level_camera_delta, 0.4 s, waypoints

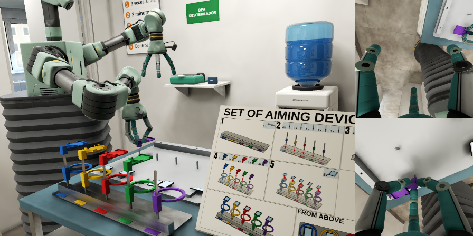R -169 330 1159, 7 100 0, -99 7 12, 16, tips 0 -17 145, 12 7 144, -14 8 145. L -91 100 1436, 0 100 0, 6 0 -100, 142, tips 0 82 147, 71 -41 147, -71 -41 147. Base. Camera 407, -1 21 98, 100 6 0

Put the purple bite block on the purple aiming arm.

R517456414500500500485t500502499i497498499m505497498 L500500500500500500500 B500500500
